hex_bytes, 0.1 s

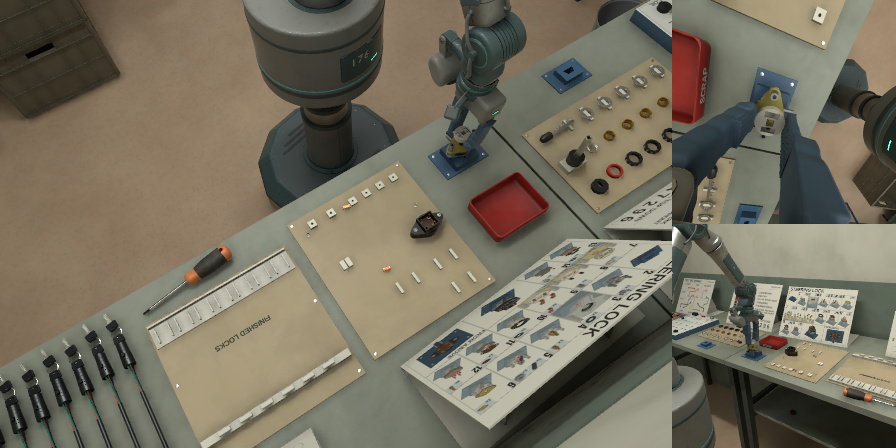R 203 881 633, -6 100 7, -56 -9 82, 35. Camera 964, -5 90 43, 100 5 0

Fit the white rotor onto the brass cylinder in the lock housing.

7FF7FF828800800800AD3
